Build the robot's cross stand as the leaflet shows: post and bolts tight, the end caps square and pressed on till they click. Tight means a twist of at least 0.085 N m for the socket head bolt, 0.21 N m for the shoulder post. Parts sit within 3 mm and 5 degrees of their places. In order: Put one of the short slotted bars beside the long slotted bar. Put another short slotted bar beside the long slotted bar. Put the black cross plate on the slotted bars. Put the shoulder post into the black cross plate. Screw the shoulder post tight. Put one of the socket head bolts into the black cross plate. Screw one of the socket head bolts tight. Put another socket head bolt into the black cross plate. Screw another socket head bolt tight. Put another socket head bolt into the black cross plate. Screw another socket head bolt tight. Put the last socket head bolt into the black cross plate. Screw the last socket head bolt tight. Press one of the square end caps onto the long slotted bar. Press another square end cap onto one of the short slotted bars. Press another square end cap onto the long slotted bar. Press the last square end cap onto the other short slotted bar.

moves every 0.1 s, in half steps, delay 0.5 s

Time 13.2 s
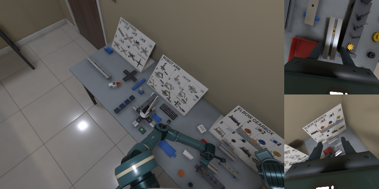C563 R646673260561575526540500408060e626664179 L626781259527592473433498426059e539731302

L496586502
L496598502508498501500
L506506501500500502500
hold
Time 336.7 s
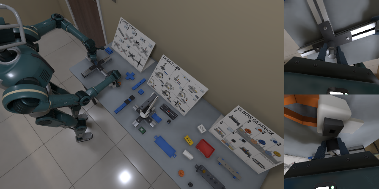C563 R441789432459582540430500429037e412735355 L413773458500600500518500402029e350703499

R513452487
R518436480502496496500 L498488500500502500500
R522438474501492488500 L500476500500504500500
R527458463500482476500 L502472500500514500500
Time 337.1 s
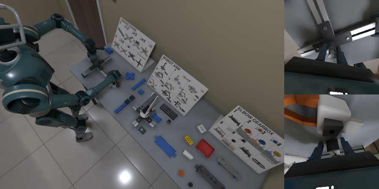C563 R441789432459582540430500429055e412735355 L413773458500600500517500402029e350703499

R533482449499474462500 L504478500500528498500
R544498436499464448500 L500490498500548500500
R554504427500456438500e507520427 L502492500500566500500
R559502422500452434500 L502492498500576500500
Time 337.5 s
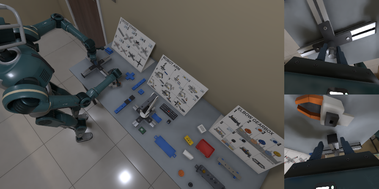C563 R444780429460583540431502427055e414735352 L413773458499600500516500401029e350703499

R559500420500452432500 L500490500500578498500
R559498422500452430500 L498492498498578500500
R559498422500452432500 L500492500498578500500
R559496424502454432500 L502492498500578500500
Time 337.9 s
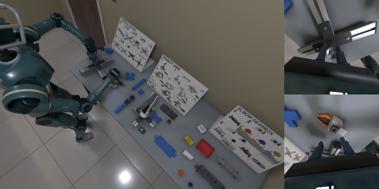C563 R452776418480592533451520415055e417737343 L413770458499600500490500401029e350702500

R560496426502454432500 L502492500500576500500e506486501
R558494426500452432500 L500492498500572500500e506486501
R556492427500452432500 L500494500500564500500e502490502
R552494431500454434500 L500498500500546500500
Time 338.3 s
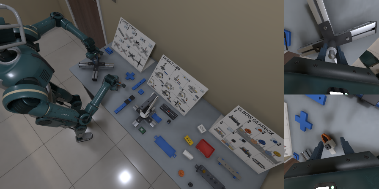C563 R465776402515593532498533406055e418740324 L413770458499600500437499422029e350700500

R547500438502458438500 L498502500500526500500
R534516455502470456500 L498508498500510500500
R516532476502484476500 L498510500500504500500
R505526493 L500506500
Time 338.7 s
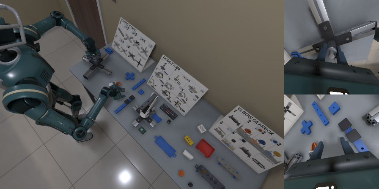C563 R477775386545578543544522413055e416738300 L413770458500600500406500467029e351698500

R500514498
hold
R500500500
hold
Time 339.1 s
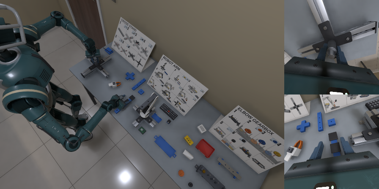C563 R486777375558559557570501428055e411733283 L413772458500600500401500484029e351699500

hold
R500510500
R500520500
R500524500
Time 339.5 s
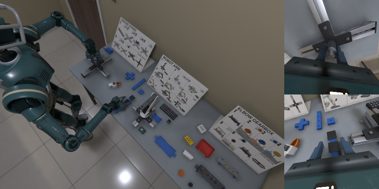C563 R486779374558557558570500429055e410734283 L413773458500600500401500484029e351699500

R500518500
R500516500
R500516500
hold
hold
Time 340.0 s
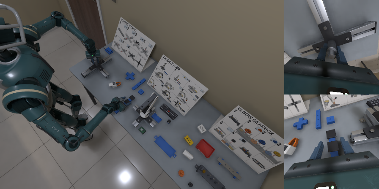C563 R486782374558557558570500429055e409735284 L413773458500600500401500484029e351699500

R498500500
R498500500500500500472
R500500500
hold
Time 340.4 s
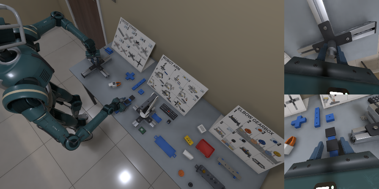C563 R486785375558557558570500429055e409736285 L413773458500600500401500484029e351699500

hold
hold
hold
hold
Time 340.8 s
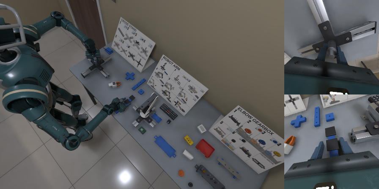C563 R486786375558557558570500429047e409736285 L413773458500600500401500484029e351699500

hold
R500472500
R498446502500502502500
R489438513499510514500e514486497
R476452528501520528500
R464472547500532546500
R455494558501542560500
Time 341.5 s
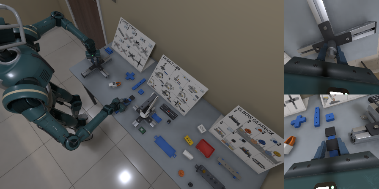C563 R486786375558557558570500429037e409736285 L413773458500600500401500484029e351699500

R448504569500546566500
R442508572500550570500
R438506574501550572500
R436504574501550572500
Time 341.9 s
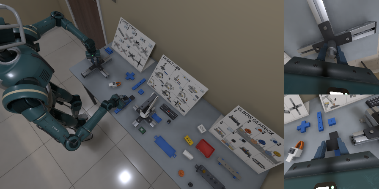C563 R484775377556563554565507424037e411734286 L413773458500600500401500484029e351699500

R436500574501550572500
R437500576501550572500
R439498578500550570500
R439496578500550570500
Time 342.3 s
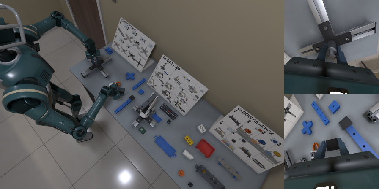C563 R473775391538584539528530409037e415740305 L413773458500600500401500484029e351699500

R441494576502548568500
R444494571502546564500
R459494556501536550500
R471494539501524534500
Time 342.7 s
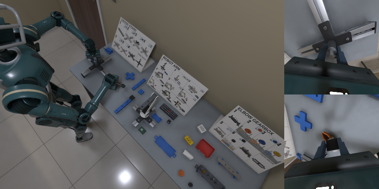C563 R460775406503595532477532408037e417741329 L413773458500600500401500484029e351699500

R488496519501512516500
hold
R500500500
hold
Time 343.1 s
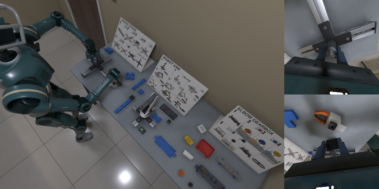C563 R448774422470588538436510424037e415738346 L413773458500600500401500484029e351699500

hold
R500518500
R500538500
R498556500
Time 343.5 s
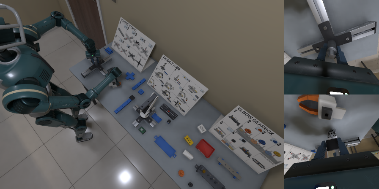C563 R444773428461582542427500432037e414736351 L413773458500600500401500484029e351699500

R498560500
R496554500500502500500
R498540500
R498522500
R500508500
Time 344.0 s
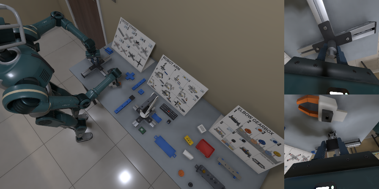C563 R444777428461582542427500432037e413737351 L413773458500600500401500484029e351699500

hold
hold
R496498502
R493498507
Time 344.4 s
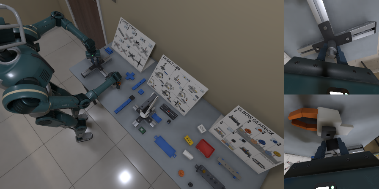C563 R443788428461582542427500432037e412737351 L413773458500600500401500484029e351699500

R491498509
R493498509
R493500509
R493500509
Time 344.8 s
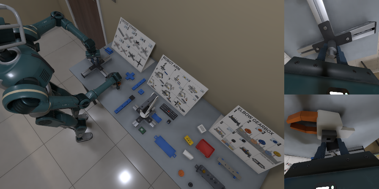C563 R443789428461582542427500432037e412737351 L413773458500600500401500484029e351699500

hold
R496498504
R498498500502500500500
hold
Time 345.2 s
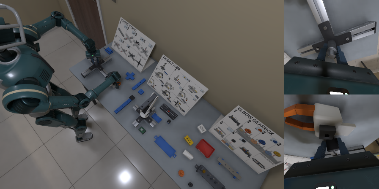C563 R442789429461582542427500432037e412738352 L413773458500600500401500484029e351699500

R500498500
R500498500
R495498507
R489498511
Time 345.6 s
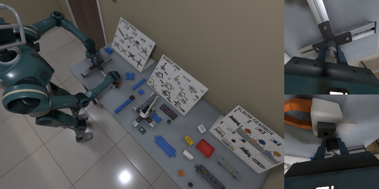C563 R441789430461582542427500432037e411738352 L413773458500600500401500484029e351699500

R485498515
R484498518
R480498520
R478498522e485502515
hold
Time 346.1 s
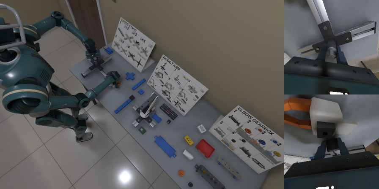C563 R440789431461582542427500432037e411738352 L413773458500600500401500484029e351699500

hold
R493498507
R502498498
R509498489
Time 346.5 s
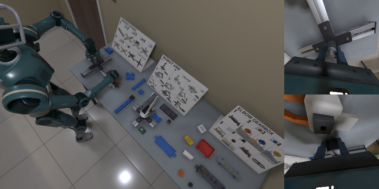C563 R439789432462583541426500432037e410738353 L412773459500600500401500484029e351699500

R515498485
R513498487
hold
hold
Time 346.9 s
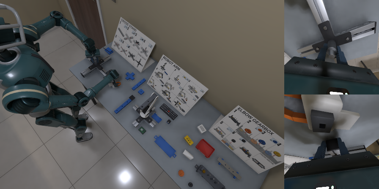C563 R439789433462583541427500432037e409738354 L412773460500600500401500484029e350699500

R500500500500500500500
hold
hold
hold
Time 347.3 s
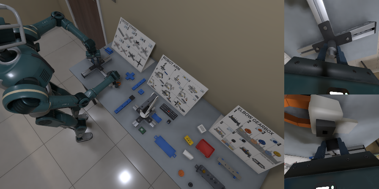C563 R440789431461582542427500431037e410738353 L414773458500600500401500484029e352699500

R500498498500500500518
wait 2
R500502500
R500500500
R506478495
R513452487
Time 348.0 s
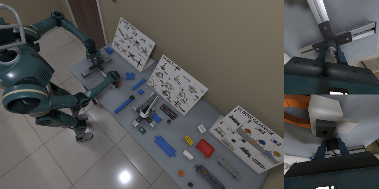C563 R440789431461582542427500431039e410738353 L413773458500600500401500484029e352699500

R520438480499498494500 L498488500
R524438476499492488500 L500478500500502500500
R531458469500482474500 L502474500500514500500
R542482458501472462500 L504478500500528500500
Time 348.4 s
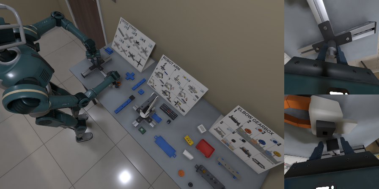C563 R440789431461582542427500431055e410738353 L413773458500600500401500484029e352699500

R555500447499464448500 L500488498500546500500
R567502440498456438500 L500492500500564500500
R572502435498452432500e514508434 L500492498500574498500
R574500435498450432500 L500490500500576500500
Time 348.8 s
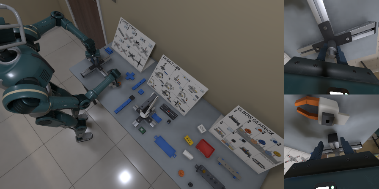C563 R444778427463584541429503430055e413738350 L413772458499600500401499485029e351699500

R575500437498450432500 L500492498500576500500
R575498439500452430500 L500492498500576500500
R573496439500452430500 L500492498500578500500
R573494439500452430500 L500492500500576500500
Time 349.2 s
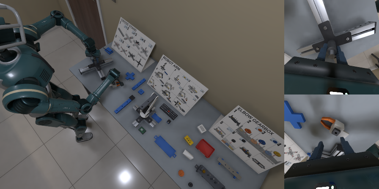C563 R455776417485593534453524415055e418738340 L413770458499600500402499517029e352698500

R573492441500450430500 L500494500500570500500e502488502
R569494443498450432500 L500494500500562500500
R567494446498454434500 L500496500500544500500
R562500448500458438500 L500502498500524500500
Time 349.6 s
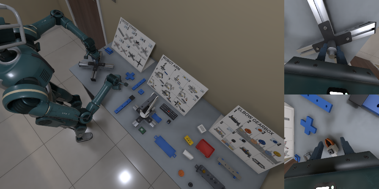C563 R471776404520592534501534406055e420739323 L413770458500600500426500567029e352696501

R541516462500470456500 L500508500500510500500
R520532480502484476500 L500510500
R506526497 L500506500
R502512500500498498500 L498500500500500502500
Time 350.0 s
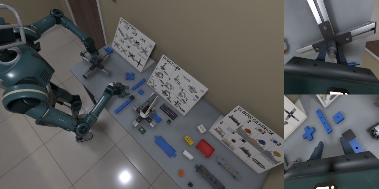C563 R486775392548575545549520415055e418737304 L413770458500600500470500595029e352695501

R500502500
hold
hold
R500508500
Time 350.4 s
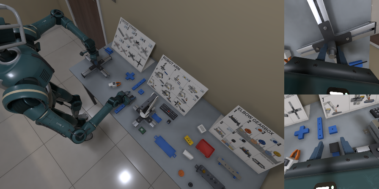C563 R495778384558558557570500428055e417735295 L413773458500600500481500598029e353696500

R500518500
R498522500
R498518500
R500516500
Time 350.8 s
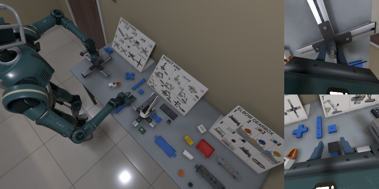C563 R495779384558557558571500429055e417735295 L413773458500600500481500598029e353696500

R500516500
R500512500
hold
hold
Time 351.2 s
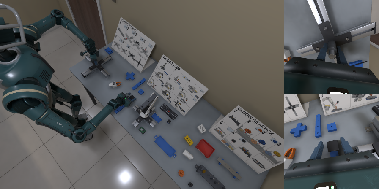C563 R495783384558557558571500429055e416736296 L413773458500600500481500598029e353696500

R500498500500500500472
hold
hold
hold
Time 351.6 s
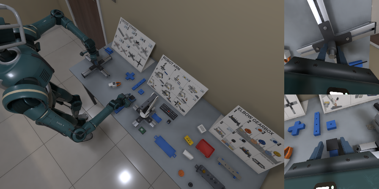C563 R495786384558557558571500429055e416737297 L413773459500600500481500598029e353696500

hold
hold
R500472500
R498446500500502502500
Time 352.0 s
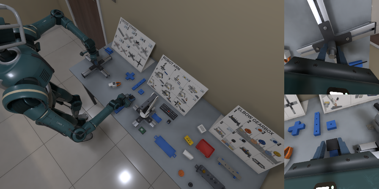C563 R495785384558558558571500429039e416737297 L413773459500600500481500598029e353696500

R487438509501510514500
R472452523501520530500e509498515
R455474540500532546500e512508545
R444494549499542558500
R435506556500546566500
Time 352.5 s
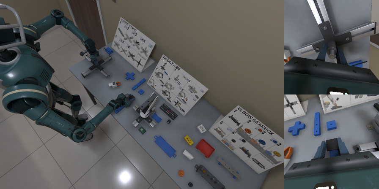C563 R495784384558558558571500429037e416736296 L413773459500600500481500598029e353696500

R431506558500548570500
R427504559501550572500
R425504561499550572500
R425502561499548572500
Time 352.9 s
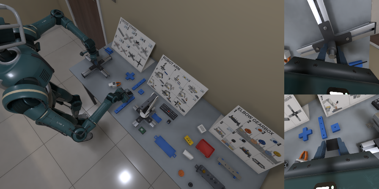C563 R490774388553568550559513420037e417736299 L413773458500600500481500598029e353696500

R425500563501548572500
R426498565500550570500
R426496565500550570500
R428494565500548568500
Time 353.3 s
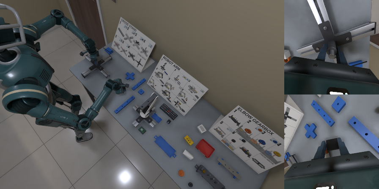C563 R476775400530588536516533407037e419739318 L413773458500600500481500598029e353696500

R433494560502544564500
R448494547501534550500
R467496531501524534500
R483496516501512516500
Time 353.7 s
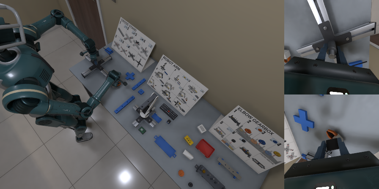C563 R460775413493594532466528410037e419737337 L413773458500600500481500598029e353696500

R495498507
R500500500500500500500
hold
hold
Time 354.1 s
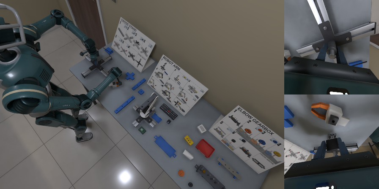C563 R447774426464585539432505426037e416735349 L413773458500600500481500598029e353696500

hold
R500520500
R500540502500498500500
R498556504
R498558504500498500500
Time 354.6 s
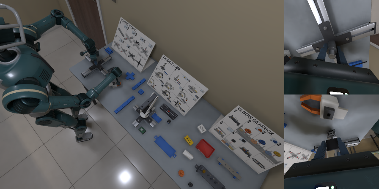C563 R445773428460582541428500430037e415735351 L413773458500600500481500598029e353696500

R498552502
R500538502500498498500
R500520502
hold
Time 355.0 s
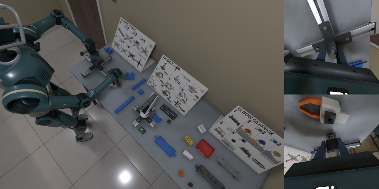C563 R445779428459582541429500430037e415735351 L413773458500600500481500598029e353696500

hold
R500500500
hold
hold
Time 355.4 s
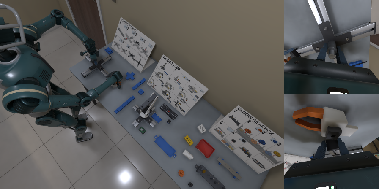C563 R444788429459582540430500429037e414734353 L413773458500600500481500598029e353696500

R496500504
R495502507500500502500
R493502509
R493500509
R491500509
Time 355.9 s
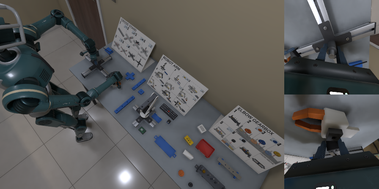C563 R444789429459582540430500429037e414734353 L413773458500600500481500598029e353696500

R491500507
R493500507 L500500498500502500500
hold
hold
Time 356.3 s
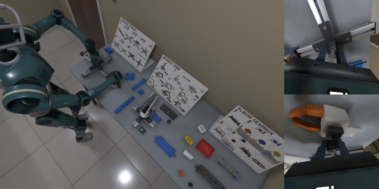C563 R443789430459582540430500429037e414734354 L413773458500600500481500598029e353696500

R495500507e491504507
R489500511e489504511
R483500516
R484500518
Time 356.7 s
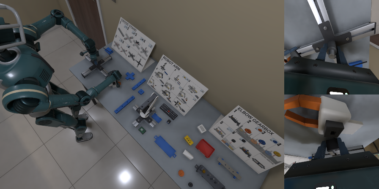C563 R442789431459582540430500429037e413734355 L413773458500600500481500598029e353696500

R478500522
R476500522
R478500520
hold
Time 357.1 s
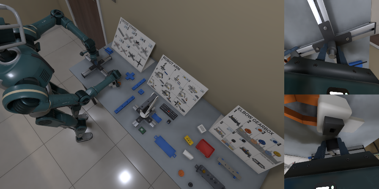C563 R441789432459582540430500429037e412735356 L413773459500600500481500598029e353696500

R491502509
R500502500
R507502491
R515502485
